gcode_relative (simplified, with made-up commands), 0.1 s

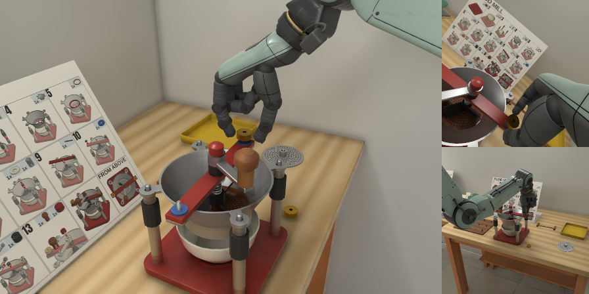R 702 -27 189, -1 1 -100, 97 24 0, 17, tips 20 31 149, 20 82 150, 8 51 86, -14 49 79. Base. Camera 387 444 482, 53 -68 -50, -80 -61 -2

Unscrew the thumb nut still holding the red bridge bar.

G91 G1 X-0.6 Y0.8 Z0.6 A0.0 B0.2 C-6.5 S17.2
M100 (middle) 0.1 0.8 1.4
